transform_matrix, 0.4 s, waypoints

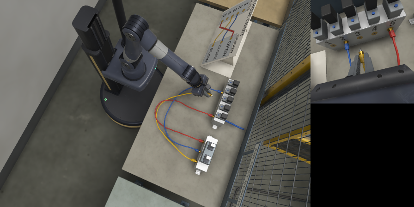R 552 -24 930, 61 3 -79, 4 -100 -1, 13. Base. Camera 502 -540 2292, -14 24 -96, 91 41 -3
matrix: 0.791 0.042 0.610 0.552 0.028 -0.999 0.031 -0.024 0.611 -0.008 -0.791 0.930; gripper: 0.013
base: 0.000 0.000 0.000

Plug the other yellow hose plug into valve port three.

matrix: 0.791 0.039 0.611 0.558 0.028 -0.999 0.028 -0.025 0.611 -0.005 -0.791 0.930; gripper: 0.000
base: 0.000 0.001 0.000
